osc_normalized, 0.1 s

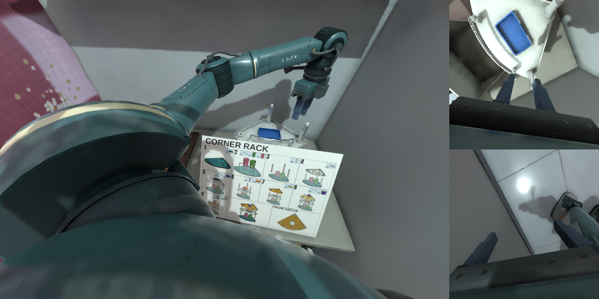R 32 -377 443, 1 -3 -100, -53 85 -3, 110. L 576 263 1088, 0 0 -100, 100 -4 0, 36. Base. Head 52 46. Camera 79 63 1386, 43 55 -72, 78 -62 0

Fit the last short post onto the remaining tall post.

[0.000, 0.000, 0.000, 0.000, 0.000, 0.000, -1.00, -0.081, 0.109, 0.000, 0.006, 0.000, -0.029, 0.35, 0.000, 0.000, 0.000, 0.000, 0.000]
